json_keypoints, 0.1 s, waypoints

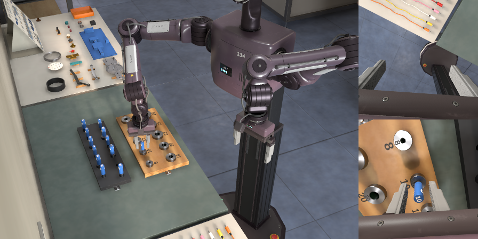R 410 -251 50, 0 0 -100, 82 -57 0, 36. L 429 322 400, 0 0 -100, 0 -100 0, 110. Base. Camera 1320 921 1350, -55 -56 -62, -71 70 -1
{"right": {"points": [409.9, -250.5, 170.4, 387.1, -234.7, 50.4, 432.9, -266.7, 50.5]}, "left": {"points": [428.9, 322.1, 520.1, 428.7, 257.1, 400.0, 428.6, 387.1, 400.1]}, "base": [0.0, 0.0, 0.000]}

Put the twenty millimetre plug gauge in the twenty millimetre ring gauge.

{"right": {"points": [427.0, -247.8, 211.6, 403.0, -229.7, 91.8, 451.2, -263.4, 91.5]}, "left": {"points": [428.7, 322.0, 520.1, 428.6, 257.1, 400.1, 428.6, 387.1, 400.2]}, "base": [0.4, 0.5, 0.000]}
